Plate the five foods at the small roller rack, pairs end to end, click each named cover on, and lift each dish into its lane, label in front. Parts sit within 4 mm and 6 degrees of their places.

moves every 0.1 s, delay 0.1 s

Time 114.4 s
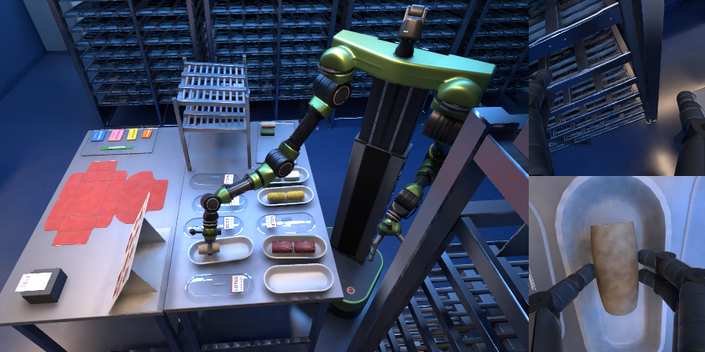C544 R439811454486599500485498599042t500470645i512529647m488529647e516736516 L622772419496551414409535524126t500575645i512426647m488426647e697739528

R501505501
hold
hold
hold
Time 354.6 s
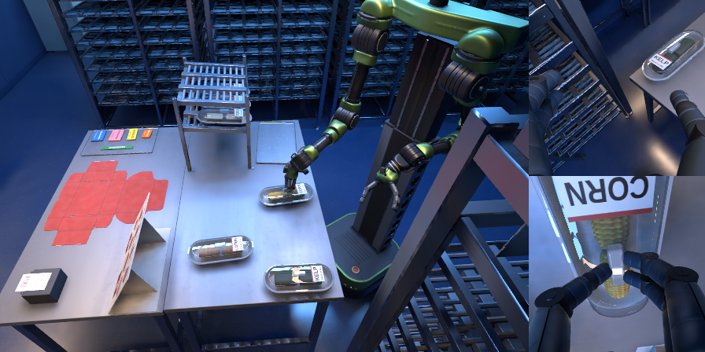C544 R530803542482598488520492402010t500487644i512513646m488513646e601727591 L613742463463550422425534557117t500568646i512434647m488434647e723709535

Rt500528484i500477489m500479490
Rt500530483i500475489m500477489
R501512501t500530482i500474488
R501507501m500476488
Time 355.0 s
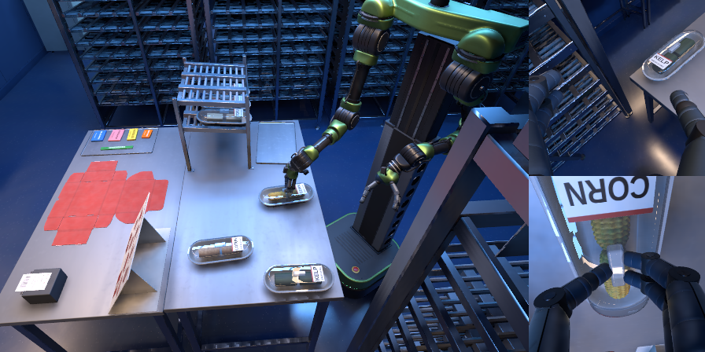C544 R530803542482598488520491402009t500487644i512514645m488514646e601727591 L613742463463550422425534557117t500568646i512434647m488434647e723709535

R501503501t500530482
R502499501
R502497501
R502495501
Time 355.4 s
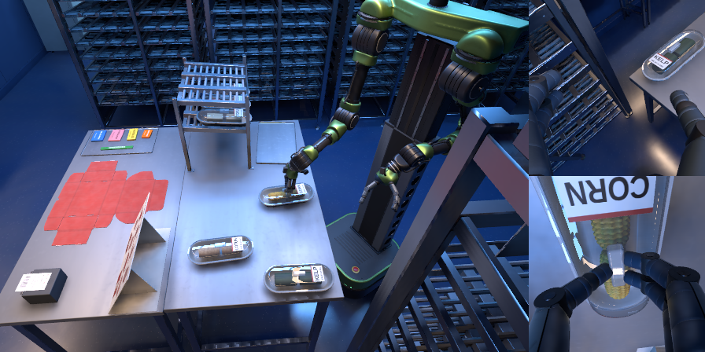C544 R530803542483598488520491402009t500487644i512514646m488514646e602728591 L613742462463551422425534557117t500568646i512434647m488434647e723709535

hold
hold
hold
hold
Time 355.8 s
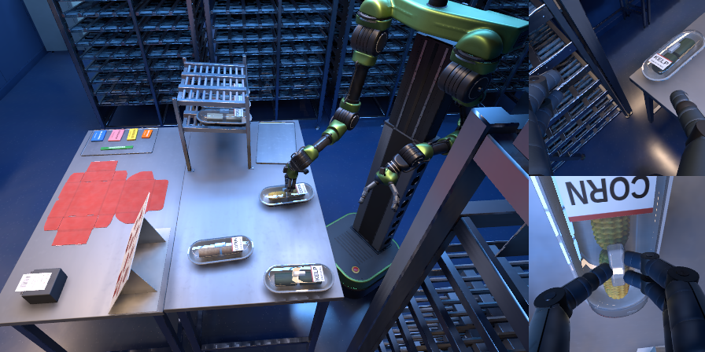C544 R530802542483598488520492402009t500487644i512514646m488514646e602728591 L613742462463551422425534557117t500568646i512434647m488434647e723709535

hold
R500495500
R500491501
R500483501
R501476501500500501500
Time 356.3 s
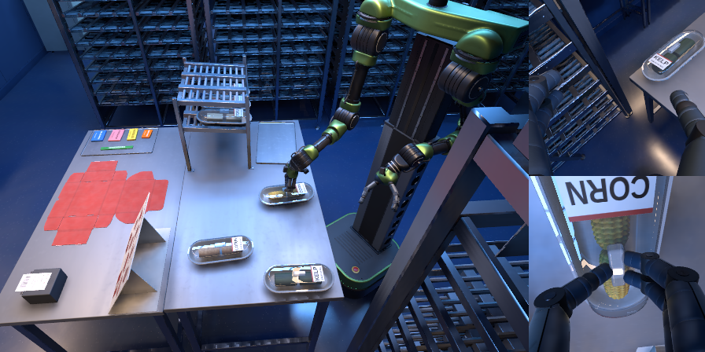C544 R530800542483598488520492402009t500487644i512514646m488514646e602728592 L612742462463551422425534557117t500568646i512434647m488434647e723709535

R500467501
R498458501
R492450503
R484446505
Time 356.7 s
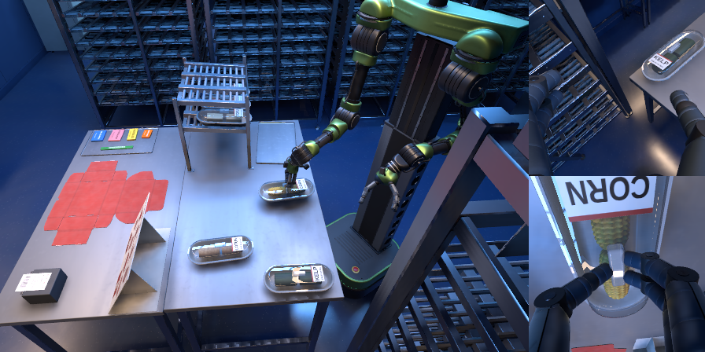C544 R529790542482598488520492402009t500487644i512514646m488514646e603728593 L613742462463551422425534557117t500568646i512434647m488434647e723709535

R471450508500501501500
R459458511
R454467512
R455474511500501501500
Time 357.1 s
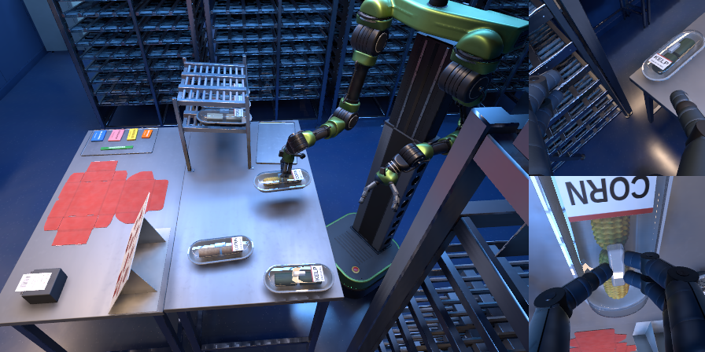C544 R519775544481598488519492402009t500487644i512514646m488514646e597727589 L613742462463551422425534557117t500568646i512434647m488434647e723709535

R463479509t500530483i500473487
R470482507
R480486506500500501500
R487489504
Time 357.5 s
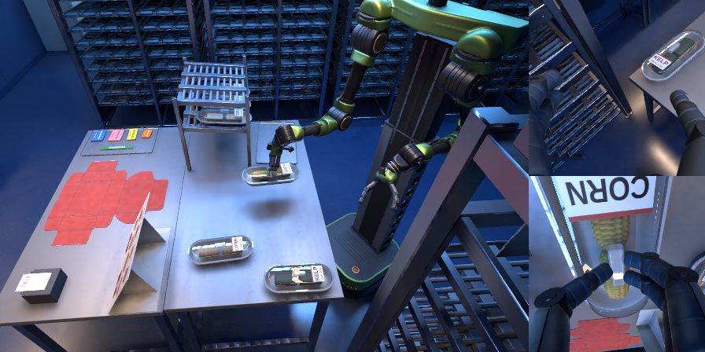C544 R506768547481597488519492402009t500487644i512513646m488514646e590725586 L612742462464551422425534557117t500568646i512434647m488434647e724709535

hold
hold
R500497500
hold
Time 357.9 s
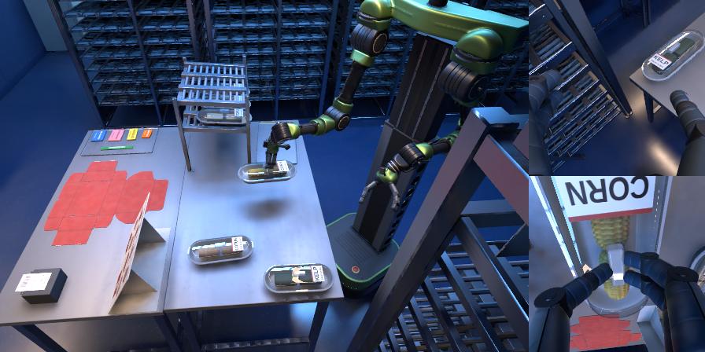C544 R504767548480597488519492402009t500487644i512513646m488514646e589724586 L612742462463551422425534557117t500568646i512434647m488434647e724709535

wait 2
R499497501
R495495501
R489491502
R482487503500501501500
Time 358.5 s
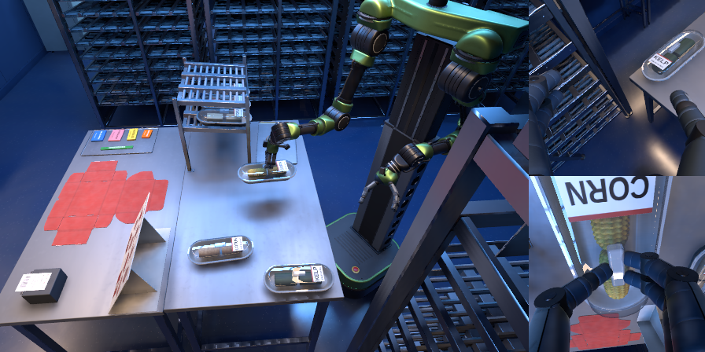C544 R503767548480597488519492402009t500487644i512513646m488514646e588724585 L613742462463551422425534557117t500568646i512434647m488434647e724709535

R475480505
R468474506
R461465507
R455459507500501501500i500473486m500477489
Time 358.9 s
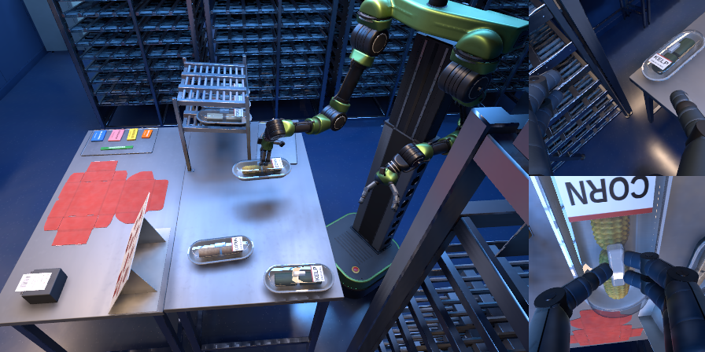C544 R494761549480597488518492402009t500487644i512513646m488514646e580721582 L612742462463551422425534557117t500568646i512434647m488434647e723709535

R452452507
R451449508500501502500
R452445508
R453443508
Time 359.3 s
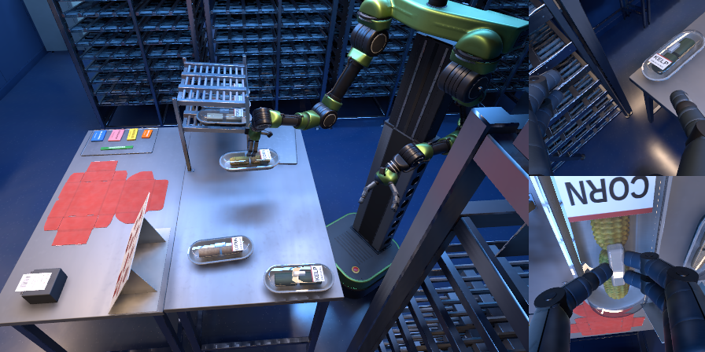C544 R476744552479597488517492402009t500487644i512513646m488514646e566713578 L612742462463551422425534557117t500568646i512434647m488434647e724709535

R455440508499501502500
R457439509
R460438510
R462437512500501501500
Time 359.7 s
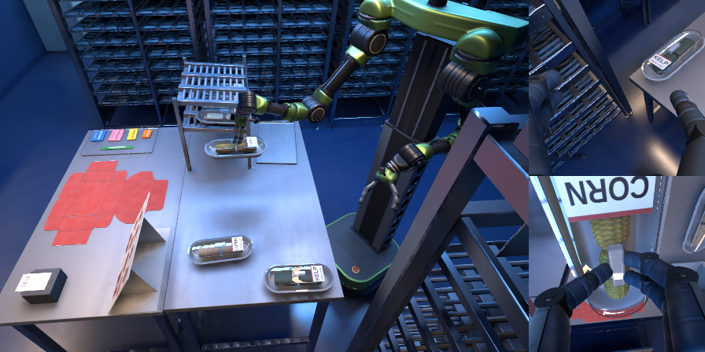C544 R463728554477597488516491402009t500487644i512513646m488514646e551702576 L612742463463551422425534557117t500568646i512434647m488434647e724709535

R464436514500501501500
R466435517
R469435521500501501500
R471435525
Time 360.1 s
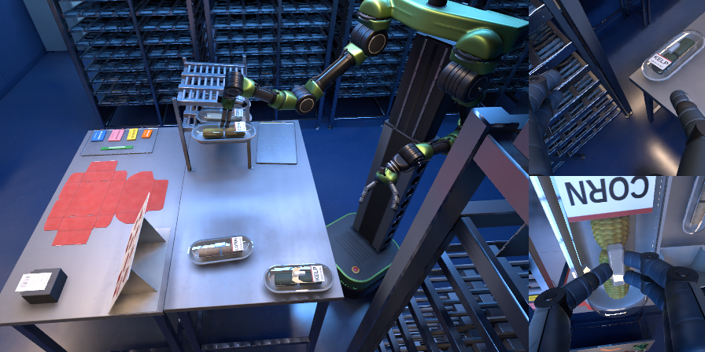C544 R450706559477597488516492402009t500487644i512513646m488514646e539688575 L612742463463551422425534557117t500568646i512434647m488434647e724709535

R474436530500501501500
R477438534499501501500
R481441540
R484444546499501501500
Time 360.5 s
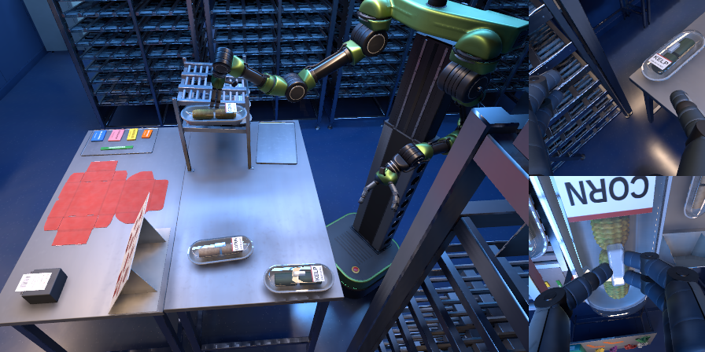C544 R442689568476596488515491401009t500487644i512513646m488514646e529674579 L612742463463551422425534557117t500568646i512434647m488434647e724709535

R488449552500501501500i500472485
R492454558500502501500
R496461562
R499467566
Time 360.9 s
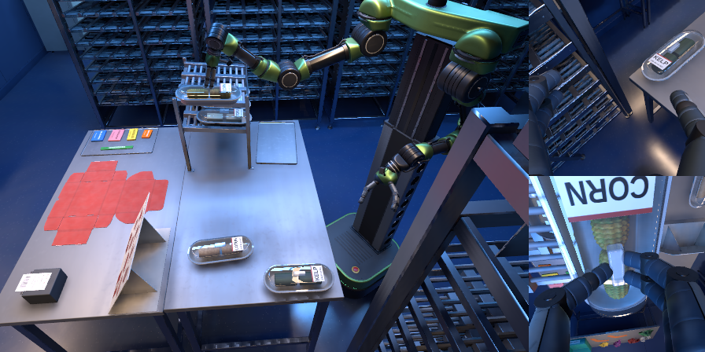C544 R437673585476596488513491401009t500487644i512513646m488514646e524665588 L612742463463551422425534557117t500568646i512434647m488434647e724709535

R502474569500501500500
R504479571
R507486572500501500500
R509490572
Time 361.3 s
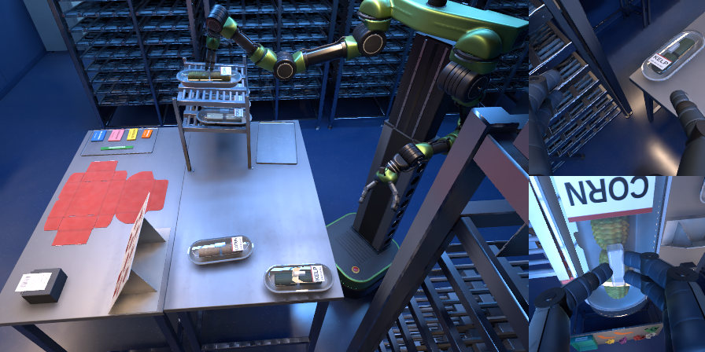C544 R437665611476596488512490401009t500487644i512513646m488514646e522662601 L612742463463550422425534557117t500568646i512434647m488434647e724709535

R511494572
R512498572500501500500
R513502572
R513504572
